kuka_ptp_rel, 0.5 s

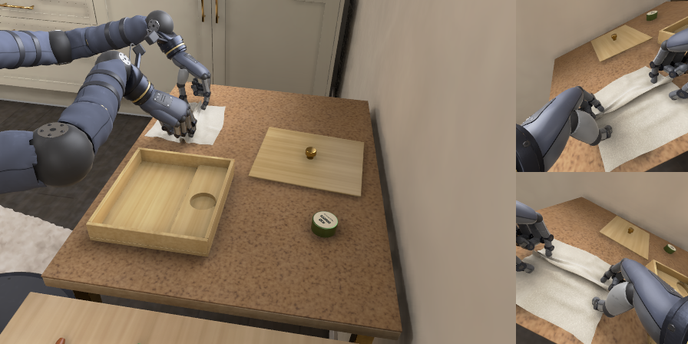R joints 89 -7 -90 79 48 -85 108, 574 184 15, 8 27 -96, 97 -25 1, 18, tips 15 27 124, 14 77 126, 7 43 74, -10 40 66, -21 39 60. L joints 54 58 -38 89 84 -70 6, 614 326 15, -8 -26 -96, -95 31 0, 18, tips 16 -26 124, 15 -74 126, 6 -43 74, -10 -40 66, -21 -39 60. Torso joints 505. Base. Camera 619 -695 557, 14 78 -61, 99 -14 5

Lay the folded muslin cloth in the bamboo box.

R: PTP_REL {A1 -0.03, A2 0.00, A3 0.00, A4 -0.08, A5 0.00, A6 0.05, A7 -0.06}
R: GRIP(9.0)
R: SET_thumb({thumb_x 0.6, thumb_y 7.4, thumb_z -0.5})
R: SET_index({index_x 0.7, index_y -5.6, index_z -0.1})
L: PTP_REL {A1 0.04, A2 -0.08, A3 -0.03, A4 -0.11, A5 -0.03, A6 -0.02, A7 -0.04}
L: GRIP(9.8)
L: SET_thumb({thumb_x 0.0, thumb_y -3.8, thumb_z 0.1})
L: SET_index({index_x -0.1, index_y 5.6, index_z -0.5})
